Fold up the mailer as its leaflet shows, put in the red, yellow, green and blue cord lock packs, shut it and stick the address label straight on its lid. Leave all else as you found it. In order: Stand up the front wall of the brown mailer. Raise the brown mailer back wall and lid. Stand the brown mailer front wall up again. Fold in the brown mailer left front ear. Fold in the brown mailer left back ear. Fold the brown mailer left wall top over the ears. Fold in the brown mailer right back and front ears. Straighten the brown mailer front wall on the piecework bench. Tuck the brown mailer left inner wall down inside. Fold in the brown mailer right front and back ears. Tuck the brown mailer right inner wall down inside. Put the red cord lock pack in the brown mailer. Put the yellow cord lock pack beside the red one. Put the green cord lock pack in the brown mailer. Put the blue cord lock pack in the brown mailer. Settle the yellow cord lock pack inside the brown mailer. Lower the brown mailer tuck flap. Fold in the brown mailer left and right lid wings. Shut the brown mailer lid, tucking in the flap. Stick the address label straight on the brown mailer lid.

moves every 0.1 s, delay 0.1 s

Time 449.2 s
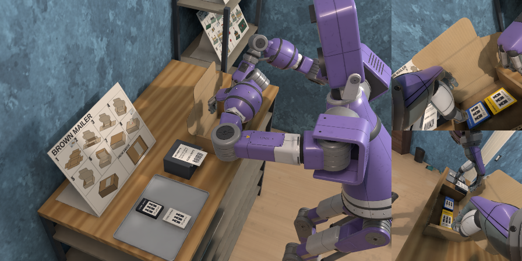C543 R550778604498600497436496424000t514548622i522551626m504549625r487551622e631759618 L530766568493600503592508461066t515494624i521413625m503413625r488412622e527731487

R488506483501505500500t506528483i497479489 L493455502501500504500e499456500
R488509484501505499500t506528484 L490458503502500504500
R488512483501506499500 L487459505502500503500
R488512484501506499500 L484462506501500503500
R490512486501505499500t506525485i498481490m501491495 L483468507501500503500e503480501
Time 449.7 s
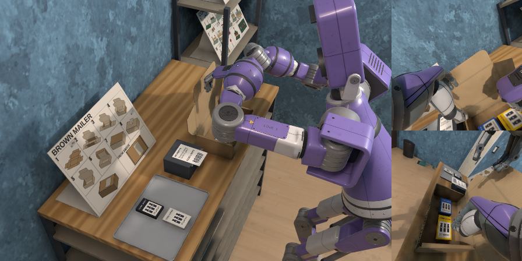C543 R543782595499600499428499431000t513549622i521550625m504549625r487551622e626763615 L525742569486599506591515462066t515494624i521413625m503413625r488412622e527711488

R492513489501504500500t506525486i498481491 L481475507501500502500
R494514492500503500500t506524486m502492495 L479482508501500502500
R496515496t506521488i498483492m502493496 L479491508501500502500
R497515498t506522488 L480497508
R498516499t506526485i497479490m501490495 L483503507
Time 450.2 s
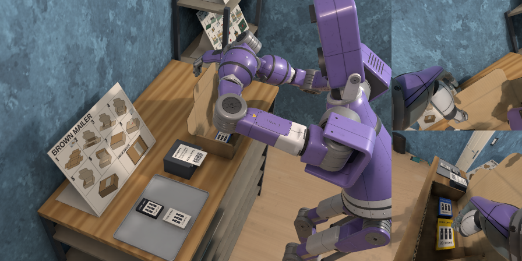C543 R539790589501600500423500436000t513549622i522551626m504550625r487551622e624766612 L514730574482598507591519462066t515494624i521413625m503413625r488412622e528704489

R499516499t506525486i496482491m502491496 L486507505
R500512499t505522488i496484492m502492496 L490507503500500501500
R500505500t505521488 L496503502
Rt505523487m500491495
Rt505525485i496483491m500490494 L500500500
